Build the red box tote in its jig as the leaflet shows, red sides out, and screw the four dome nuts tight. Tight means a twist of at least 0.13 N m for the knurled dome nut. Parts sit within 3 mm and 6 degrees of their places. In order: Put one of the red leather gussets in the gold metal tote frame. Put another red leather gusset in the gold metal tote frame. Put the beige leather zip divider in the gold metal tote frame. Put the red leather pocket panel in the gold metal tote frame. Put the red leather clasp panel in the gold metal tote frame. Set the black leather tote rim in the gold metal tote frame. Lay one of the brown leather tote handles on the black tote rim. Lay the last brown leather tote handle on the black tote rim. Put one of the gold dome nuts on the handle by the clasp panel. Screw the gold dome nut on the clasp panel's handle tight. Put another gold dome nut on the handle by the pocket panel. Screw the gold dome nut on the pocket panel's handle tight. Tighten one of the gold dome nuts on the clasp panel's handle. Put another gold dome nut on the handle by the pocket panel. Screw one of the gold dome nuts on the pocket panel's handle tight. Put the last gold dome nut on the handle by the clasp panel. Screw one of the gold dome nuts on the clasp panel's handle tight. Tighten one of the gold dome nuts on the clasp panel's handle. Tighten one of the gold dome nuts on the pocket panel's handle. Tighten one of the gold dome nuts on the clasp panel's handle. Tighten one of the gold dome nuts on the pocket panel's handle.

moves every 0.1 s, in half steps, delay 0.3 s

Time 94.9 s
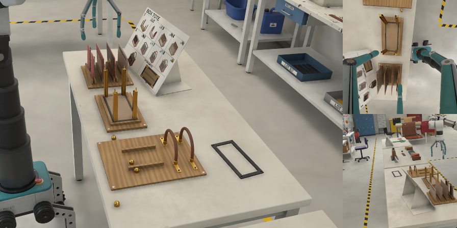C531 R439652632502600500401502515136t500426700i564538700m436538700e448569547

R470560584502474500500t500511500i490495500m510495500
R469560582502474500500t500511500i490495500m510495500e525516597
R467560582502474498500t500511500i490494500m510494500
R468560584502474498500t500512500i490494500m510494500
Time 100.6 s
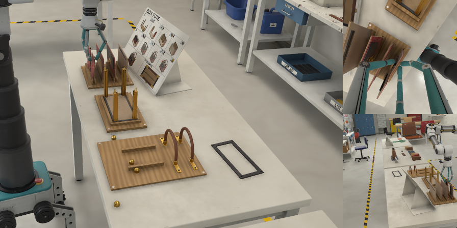C531 R425699675502600501404502470013t500477699i506504699m494504699e460588605

Rt500504501i497499500m503499500
Rt500501500i495499498m505499498
Rt500508497i482493492m518493492
Rt500521492i469485484m531485484
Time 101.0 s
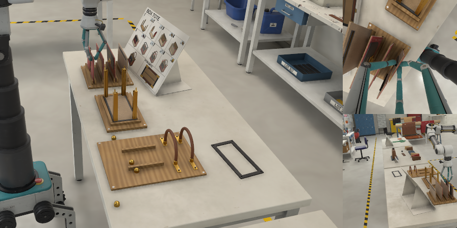C531 R425699675502600501404502470003t500484698i504499698m496500698e460588605

Ri470485484
Rt500514496i474488488m526488488
hold
Rt500514495
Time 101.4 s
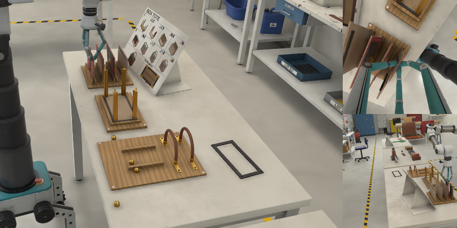C531 R425699675502600501404502470001t500486697i504499699m497499699e460588605

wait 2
R498494502
R498490502
R498482502
R496476500
R496468500
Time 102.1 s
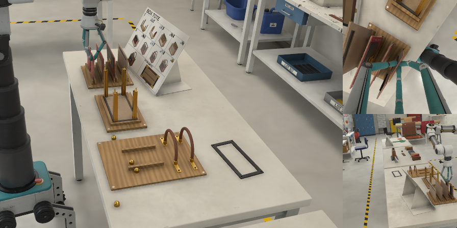C531 R425699675502600501404502470002t500486698i504499699m496499699e460588605

R496462500
R498454502
R498446502
R498442502
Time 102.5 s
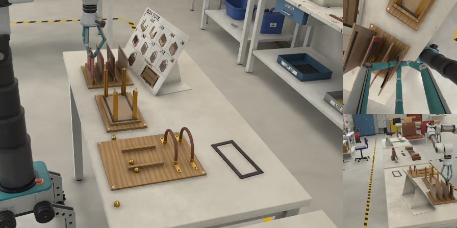C531 R425695675502600501404502471002t500486698i504499699m496499699e460586605

R496442500
R496442500
R496444500
R496444500
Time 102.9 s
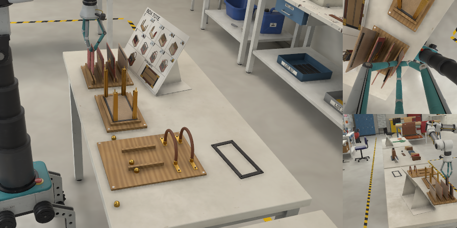C531 R425687675502600501404502470002t500486698i504499699m496499699e460582603

R496442502
R498442500
R496442500e493468486
R498442500
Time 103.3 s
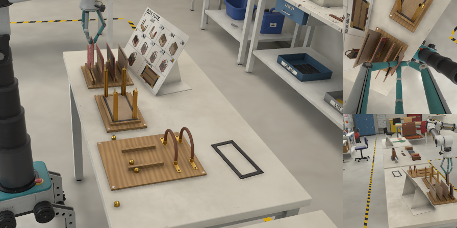C531 R425678675502600502404502470002t500486698i504499699m496499699e459578601

R496444500
R500444500
R504444496500506500500
R511448487500518500500
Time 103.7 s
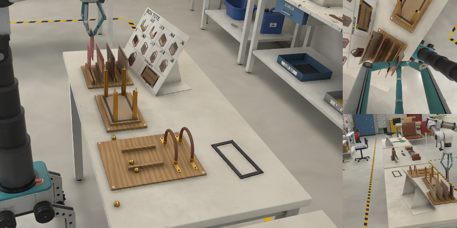C531 R425669675502600502404502470002t500486698i504499699m496499699e458573599

R517456479500530500500
R522466470500540500500
R528476464498544500500
R531486460498546500500
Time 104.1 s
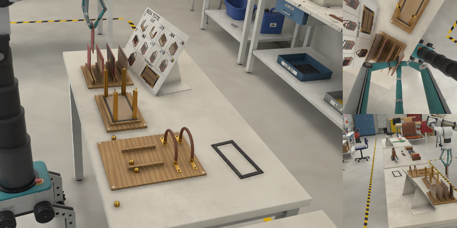C531 R426660674502600502403502475002t500486698i504499699m496499699e457568596

R533494460498546500500
R533496460500546498500
R533498460500546498500e494496444
R533498460500546498500
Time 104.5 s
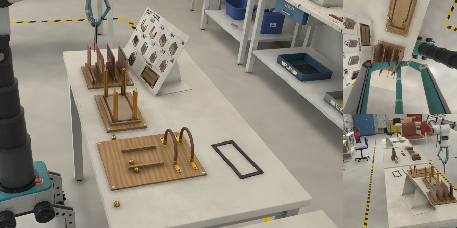C531 R430657667502600501400502499002t500486698i504499699m496499699e457566589

R531500460500546500500
R531498460500546500500
R531500458498546500500
R533500458498546500500
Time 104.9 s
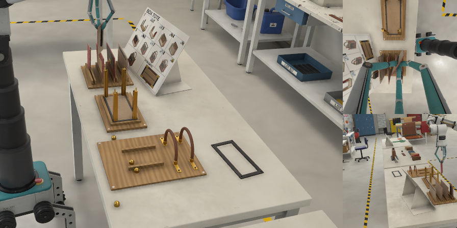C531 R436657660503600500403503525002t500486697i504499699m496499699e456565580

R533498460498546500500
R533498460500546498500
R533498460500546498500
R533498460500546498500e488502447
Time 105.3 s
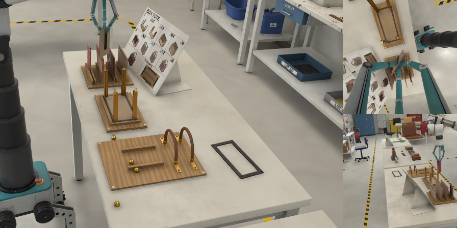C531 R440657653502600499413502549002t500486697i504499699m496499699e455566572

R533498458500546500500
R531498462500546500500
R528498466500546500500
R522498472498546500500
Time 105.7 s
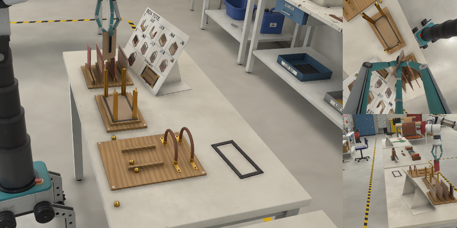C531 R446657647502600499429503570002t500486697i504499699m496499699e454567564

R516498477498546500500
R511498483498546500500
R507498489500544498500e493496482
R504498494500532498500
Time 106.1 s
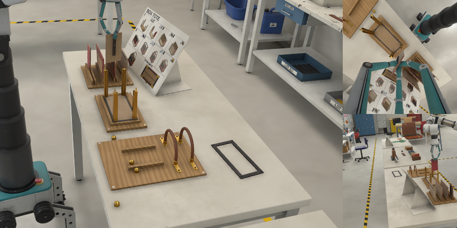C531 R450657642502600498449502586002t500486697i504499699m496499699e452567557

hold
R498496500500506500500
hold
hold
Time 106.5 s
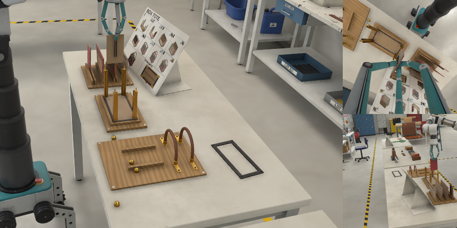C531 R451657640502600498469503595002t500486697i504499699m496499699e451567555

R496498502
R496500502
R496504502
R496508502498500500500
R496512502
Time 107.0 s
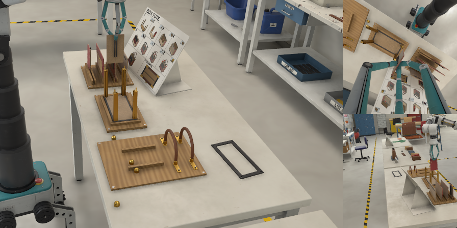C531 R451657640501600498471503596002t500486697i504499699m496499699e451566555

R496514502496500498500
R494516500
R494516500496500498500
R494518500496500498500
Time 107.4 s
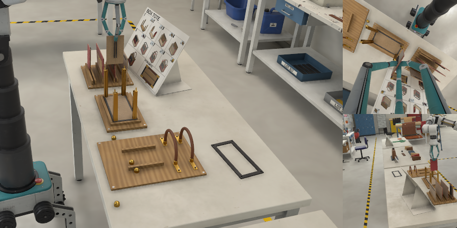C531 R451658640501600497471503596002t500486697i504499699m496499699e451567556

R496516500
R496514502498500498500
R496510502
hold
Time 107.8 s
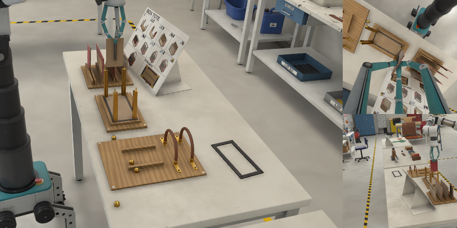C531 R451661640502600495471505595002t500486697i504499699m496499699e452567558

hold
hold
hold
R496498500
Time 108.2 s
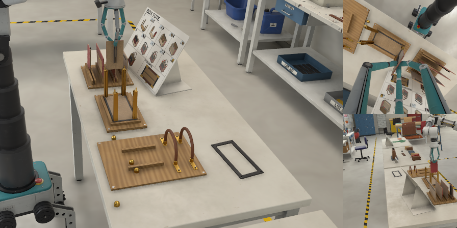C531 R451664640503600494471506595002t500486697i504499699m496499699e453568559

R496498500498500500500
R496500498
hold
R498502500
R498504500
R496510500500500498500
R496512500
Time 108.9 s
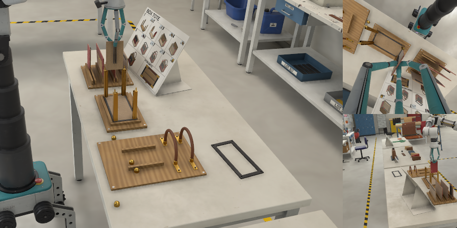C531 R451664639502600493471507595002t500486697i504499699m496499699e453568559

R496516502
R496516502
R496516502
R496516500
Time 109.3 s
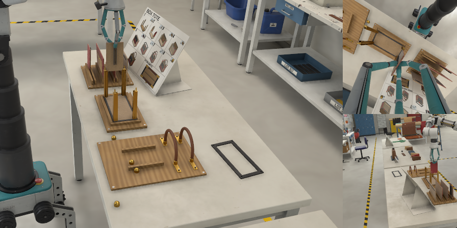C531 R451665639503600493471507595002t500486697i504499699m496499699e453568559

R498516500
R498516500
R498514500
R496510500
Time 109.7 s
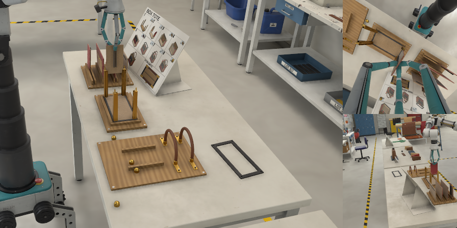C531 R451668639503600493471507595002t500486697i504499699m496499699e454570560

hold
hold
hold
R498500502
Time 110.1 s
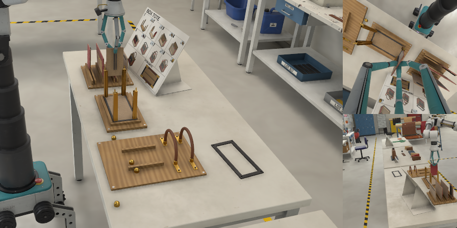C531 R451671639503600493471507595002t500486697i504499699m497498699e454571560

R498504502
R498508502
R496510500
R496514500e502504500
R496518502
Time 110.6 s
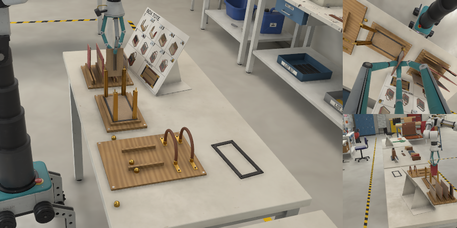C531 R451672639503600493471507595002t500486697i504499699m496499699e454571560

R496522502
R496526502
R496526502
R496526502
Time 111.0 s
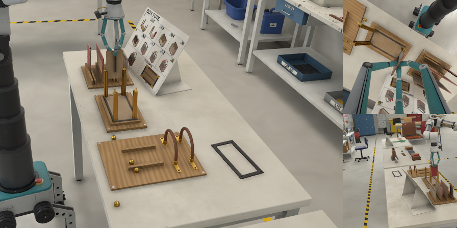C531 R451674639503600493471507595002t500486697i504499699m497499699e455572561

R498526502
R498526500
R498526500
R496526500
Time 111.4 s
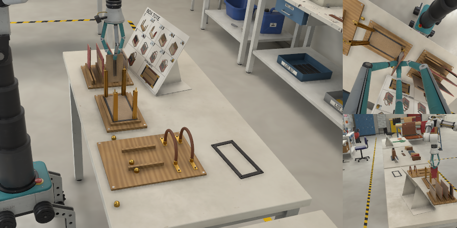C531 R451679640503600493471507595002t500486697i504499699m497499699e456574562

R498526502
R498526502500500500500
R498526502
R498526500
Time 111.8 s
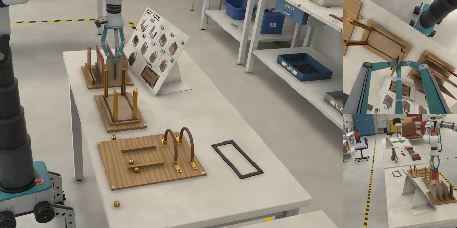C531 R451683639503600493471507595002t500486697i504499699m497499699e457576563

R498526502
R496526502e502510504
R496526502
R496524502
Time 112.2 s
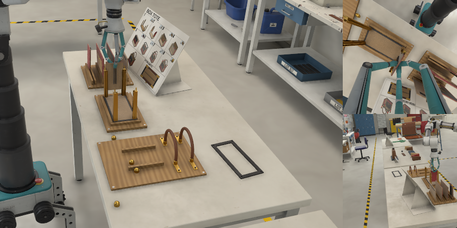C531 R451688639503600493471507595002t500486697i504499699m497499699e457578564

R498520502
R498516500
R498510500
R498506500
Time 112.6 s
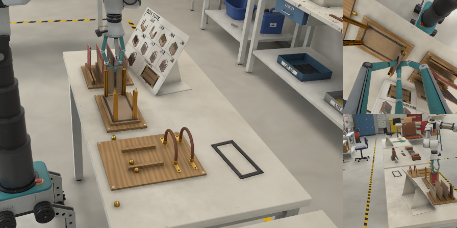C531 R451693640503600493471508595002t500486697i504499699m497499699e458580566

hold
hold
hold
R496500502t500512496i478491489m522491489
